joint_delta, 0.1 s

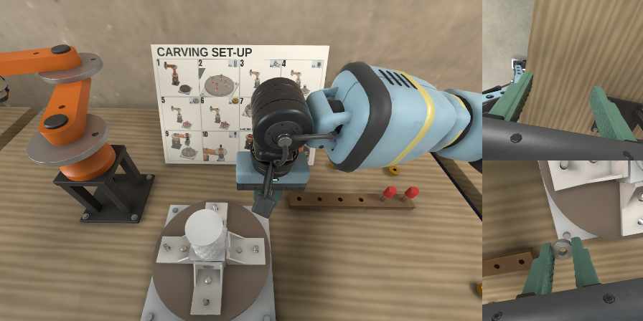R joints 118 23 -87 114 -91 94 91, 417 -50 99, 0 -1 -100, 1 100 -1, 22. L joints 106 113 -56 133 -72 101 -68, 262 480 207, 1 1 -100, 100 -2 1, 68. Torso joints 354. Base. Head 0 50. Camera 209 0 470, 64 0 -77, 0 -100 0

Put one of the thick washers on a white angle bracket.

R500413501436491499528478 L500501499500500499499500 B500500500 E501500
